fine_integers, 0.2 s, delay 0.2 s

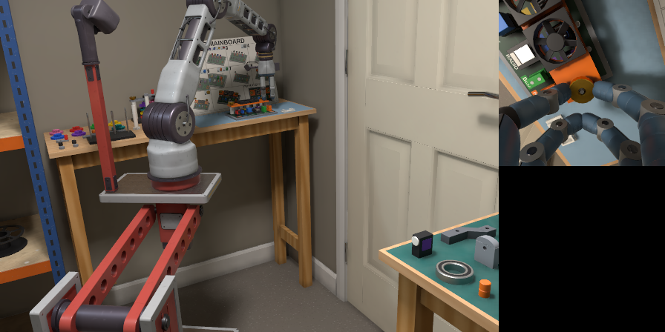R 878 -237 912, 1 -1 -100, 99 17 1, 19, tips 17 -17 145, 18 18 145, -18 5 146, -18 -5 146. Base. Camera -1072 -510 1272, 93 18 -32, 17 -98 -6
87776,-23672,91163,20214,23935,12,1861,1726,-1667,14522,1842,1793,14544,-1842,459,14575,-1842,-458,14558,0,0,0

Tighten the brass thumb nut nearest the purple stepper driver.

87748,-23663,91163,20362,23815,11,1836,1719,-1779,14521,1842,1864,14612,-1842,491,14602,-1842,-531,14631,7,3,1
